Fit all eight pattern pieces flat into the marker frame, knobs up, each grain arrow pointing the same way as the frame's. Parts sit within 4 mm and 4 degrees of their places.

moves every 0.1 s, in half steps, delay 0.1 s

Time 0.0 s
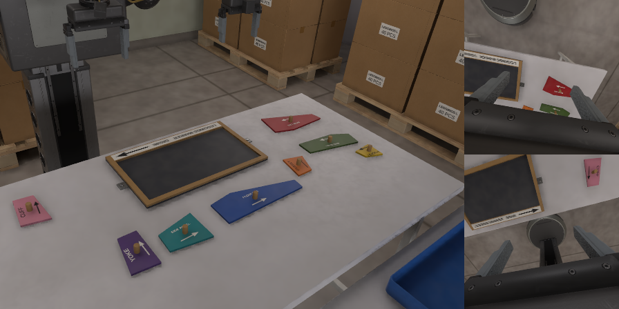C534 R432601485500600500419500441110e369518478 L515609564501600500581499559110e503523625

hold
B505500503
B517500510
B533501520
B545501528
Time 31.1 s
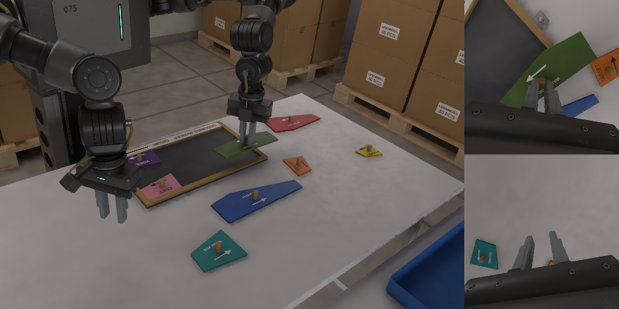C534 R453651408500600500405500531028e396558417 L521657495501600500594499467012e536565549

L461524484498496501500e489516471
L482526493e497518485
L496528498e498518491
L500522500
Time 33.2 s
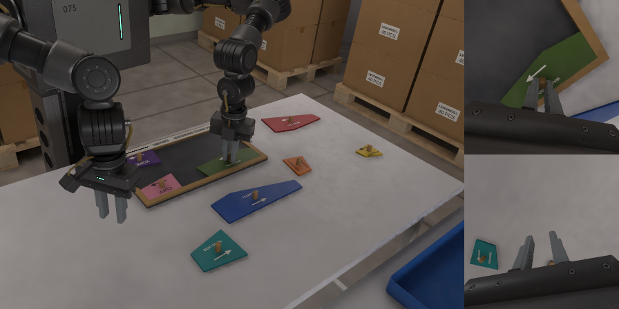C534 R453651408500600500405500531028e396558417 L513668490500600499595500470012e533572541

hold
L501502502502500499514
L501502502502500499507
hold
L500502500500500500500
L500488500500500500510
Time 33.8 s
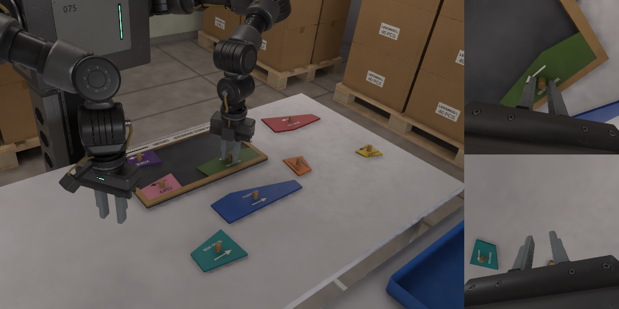C534 R453651408500600500405500531028e396558417 L513669490500600500595500470018e533572541

L500468500
L506454501500504500500
L514452502500512500500
L537460503500528500500
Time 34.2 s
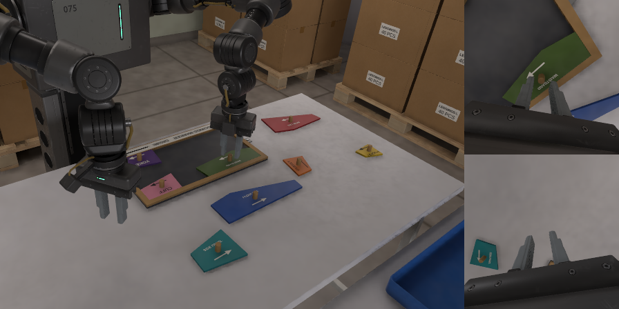C534 R453651408500600500405500531028e396558417 L514663490500600500595500469028e533568542

L561474505500546500500
L585486507500564500500e505478521
L605494507500580500500e503480518
L618498508500590500500e504492512
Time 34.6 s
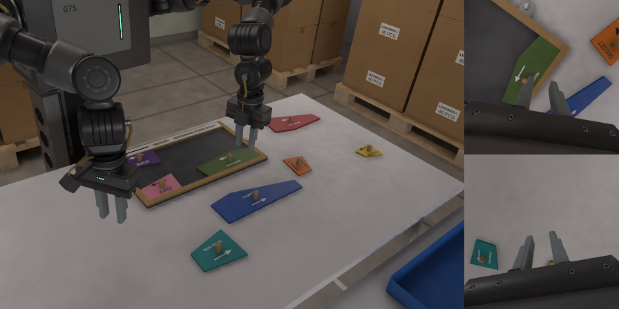C534 R453651408500600500405500531028e396558417 L529657491500600500576500435028e534562547

L620500508499594498500e505508504
L612504507499586498500e506518501
L596512506499574498500e506534495
L572520507500558497500e505538489
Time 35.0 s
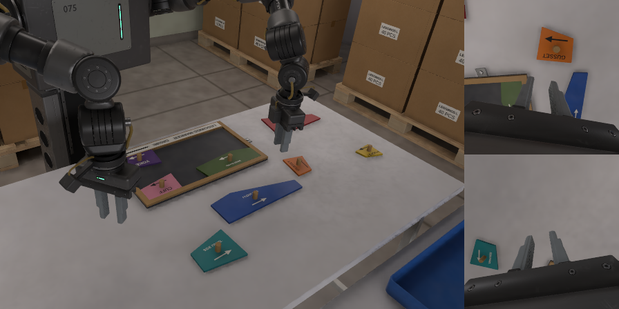C534 R453651408500600500405500531028e396558417 L550657493499600500529500404028e535564548

L547522503500538497500e502532489
L526518501500522500500e501526492
L508510501500508500500e502512499
hold
